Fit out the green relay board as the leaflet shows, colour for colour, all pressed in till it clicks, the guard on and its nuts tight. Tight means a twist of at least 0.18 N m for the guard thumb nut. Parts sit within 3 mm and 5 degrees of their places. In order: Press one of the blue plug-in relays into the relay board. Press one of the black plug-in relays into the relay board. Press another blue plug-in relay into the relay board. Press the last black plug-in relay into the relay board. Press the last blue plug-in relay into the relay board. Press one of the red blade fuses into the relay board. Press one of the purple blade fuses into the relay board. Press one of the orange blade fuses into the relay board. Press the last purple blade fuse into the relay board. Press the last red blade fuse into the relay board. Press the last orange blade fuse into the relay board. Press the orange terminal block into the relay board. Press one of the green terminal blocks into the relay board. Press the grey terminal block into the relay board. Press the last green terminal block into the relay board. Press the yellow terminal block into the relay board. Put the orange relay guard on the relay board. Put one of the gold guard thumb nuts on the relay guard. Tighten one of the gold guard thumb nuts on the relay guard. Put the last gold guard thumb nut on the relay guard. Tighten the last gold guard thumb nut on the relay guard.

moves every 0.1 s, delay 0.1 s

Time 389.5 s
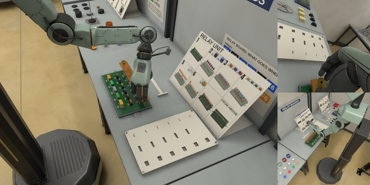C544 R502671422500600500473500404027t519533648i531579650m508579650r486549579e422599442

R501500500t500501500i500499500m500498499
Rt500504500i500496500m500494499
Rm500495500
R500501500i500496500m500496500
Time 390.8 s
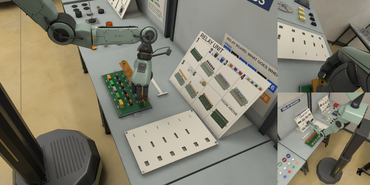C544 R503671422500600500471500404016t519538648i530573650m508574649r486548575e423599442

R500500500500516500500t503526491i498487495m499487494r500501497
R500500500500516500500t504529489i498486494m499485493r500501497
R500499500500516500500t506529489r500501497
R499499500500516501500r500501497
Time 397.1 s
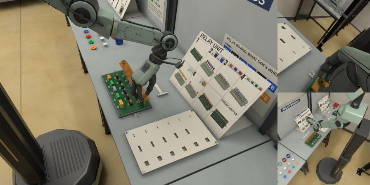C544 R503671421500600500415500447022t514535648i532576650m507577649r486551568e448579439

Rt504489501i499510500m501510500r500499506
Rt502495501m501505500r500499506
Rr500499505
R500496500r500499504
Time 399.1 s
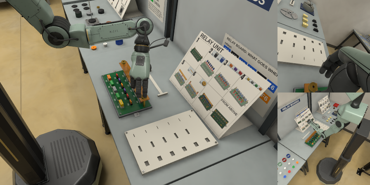C544 R501661421499600500482500402045t519524649i531588650m508588650r487549579e417602441

R498497499500482500500
R498497499500483500500
R498497499500483499500
R498497499500482499500
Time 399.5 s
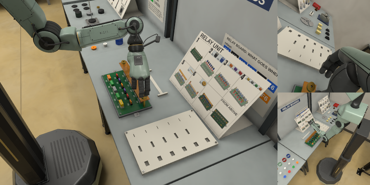C544 R500659421500600500513500401045t519524649i531588650m508588650r487549579e408606440

R498497499500482500500
R498497499500483500500
R498497500500483500500
R497496499500482499500
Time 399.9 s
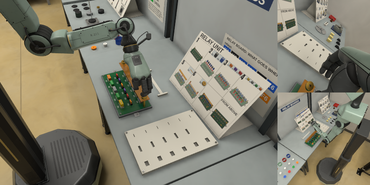C544 R499658420500600500540500408045t519524649i531588650m508588650r487549579e399609438

R497496499500482499500
R497496499500482500500
R497495499500482500500
R497495498500483499500
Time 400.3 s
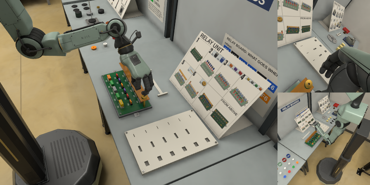C544 R498656420500600500565500424045t519524649i531588650m508588650r487549579e391611436

R496495499500483499500
R495493498500482500500
R494492498500482500500
R492489496500483500500
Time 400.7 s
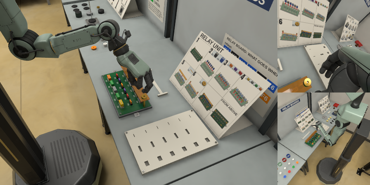C544 R497653419500600499581500441045t519524649i531588650m508588650r487549579e385612435

R487484494500484500500
R485481494501488500500
R484482495
R489487496500499500500
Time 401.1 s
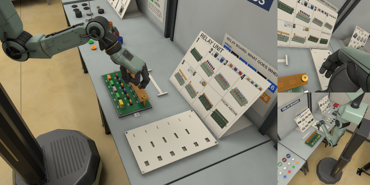C544 R491646417500600500593500463045t519524649i531588650m508588650r487549579e379613434

R495495498
hold
hold
hold
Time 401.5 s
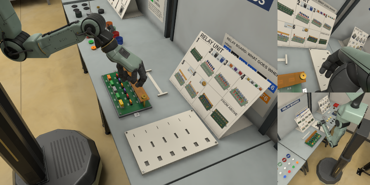C544 R488643416501600500593499463045t519524649i531588650m508588650r487549579e377613434

hold
hold
hold
hold
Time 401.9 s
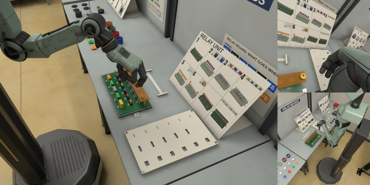C544 R488643416500600500593500463045t519524649i531588650m508588650r487549579e378613434

hold
hold
hold
hold
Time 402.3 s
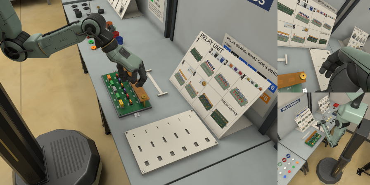C544 R489643416500600500593500463045t519524649i531588650m508588650r487549579e378613434

hold
hold
hold
hold
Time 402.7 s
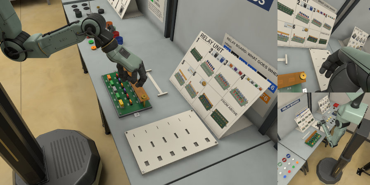C544 R489643416500600500593500463045t519524649i531588650m508588650r487549579e378613434

done
